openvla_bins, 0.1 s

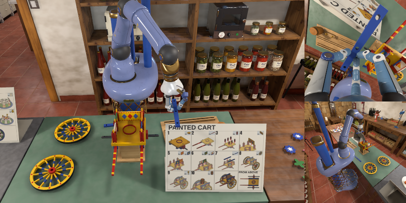R 93 26 1021, 13 79 59, -99 11 6, 14, tips 0 -21 147, 8 8 144, -8 8 143. Base. Camera 937, -2 -80 -60

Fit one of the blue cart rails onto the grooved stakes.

128 128 128 128 128 128 0 128 128 128 128 128 128 128 128 128 122 111 128
